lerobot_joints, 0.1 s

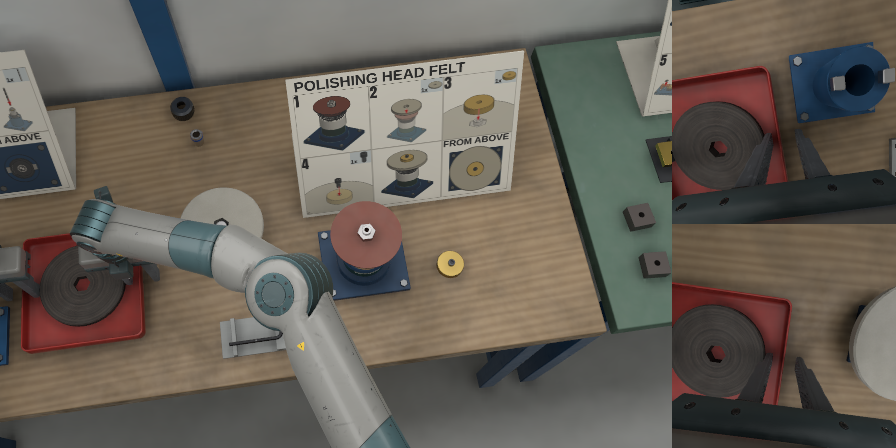R joints 104 -14 -115 57 -64 74 -115, 646 179 20, 1 0 -100, 0 -100 0, 40. L joints 104 53 -111 89 -81 81 -146, 647 405 19, 0 0 -100, 0 100 0, 39. Torso joints 618. Base. Camera 185 -130 1313, 37 -5 -93, -14 -99 0
{"right_j1.pos": 103.5, "right_j2.pos": -14.0, "right_j3.pos": -114.8, "right_j4.pos": 56.9, "right_j5.pos": -63.6, "right_j6.pos": 74.5, "right_j7.pos": -115.2, "right_grip.pos": 31, "left_j1.pos": 104.1, "left_j2.pos": 52.7, "left_j3.pos": -110.8, "left_j4.pos": 88.9, "left_j5.pos": -81.4, "left_j6.pos": 80.7, "left_j7.pos": -146.3, "left_grip.pos": 31, "t1.pos": 618.0, "forward.pos": 0.0, "left.pos": 0.0, "turn_left.pos": 0.0}

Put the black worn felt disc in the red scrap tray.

{"right_j1.pos": 104.8, "right_j2.pos": -13.4, "right_j3.pos": -113.9, "right_j4.pos": 57.3, "right_j5.pos": -63.0, "right_j6.pos": 75.5, "right_j7.pos": -115.4, "right_grip.pos": 31, "left_j1.pos": 105.5, "left_j2.pos": 53.0, "left_j3.pos": -110.2, "left_j4.pos": 88.9, "left_j5.pos": -80.5, "left_j6.pos": 82.4, "left_j7.pos": -146.6, "left_grip.pos": 31, "t1.pos": 618.1, "forward.pos": 0.0, "left.pos": 0.0, "turn_left.pos": 0.0}
